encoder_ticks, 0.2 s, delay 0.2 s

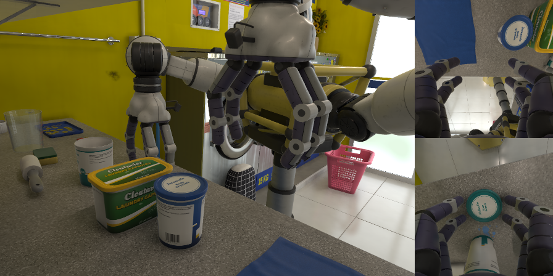R joints 105 5 -91 83 105 -92 -24, 647 91 30, 0 0 -100, -20 98 0, 107, tips 29 -66 234, 29 67 234, -29 67 234, -29 -66 234. L joints -25 118 53 109 -58 103 -26, 521 519 227, 0 0 -100, 39 -92 0, 129, tips 30 78 235, 29 -77 235, -29 -78 235, -29 77 235. Torso joints 505. Camera 818 938 382, -39 -87 -29, -92 40 4
3244,2104,1009,2993,3239,1005,1779,107,29,-66,234,29,67,234,-29,67,234,-29,-66,234,1760,3389,2649,3284,1391,3215,1749,129,30,78,235,29,-77,235,-29,-78,235,-29,77,235,505

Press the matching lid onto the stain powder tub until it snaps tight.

3244,2104,1009,2993,3239,1006,1780,75,29,-48,235,29,49,234,-29,49,234,-29,-49,234,1760,3389,2649,3284,1391,3215,1749,130,30,78,235,29,-78,235,-29,-77,234,-29,77,234,505
